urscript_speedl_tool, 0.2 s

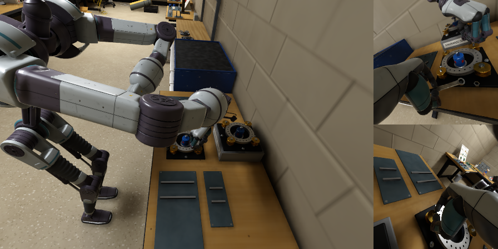R 116 692 617, 0 100 0, -79 0 -62, 0, tips 24 43 134, 28 70 136, 9 56 79. L -80 716 742, 15 99 -4, -83 10 -54, 0, tips 24 -43 134, 28 -69 136, 9 -56 79. Base. Camera 1554, 6 66 75, 100 -8 0

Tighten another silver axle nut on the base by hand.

speedl(in_tool([0.000, 0.000, 0.000, 0.00, 0.00, 0.00]), a=5) # right
rq_move(254) # right
set_thumb([0.000, 0.000, 0.000]) # right
set_index([0.000, 0.000, 0.000]) # right
set_middle([0.000, 0.000, 0.000]) # right
speedl(in_tool([-0.133, -0.108, -0.041, -0.14, -0.01, 0.62]), a=5) # left
rq_move(255) # left
set_thumb([0.000, 0.000, 0.000]) # left
set_index([0.000, 0.000, 0.000]) # left
set_middle([0.000, 0.000, 0.000]) # left
set_base([0.000, 0.000, 0.00])
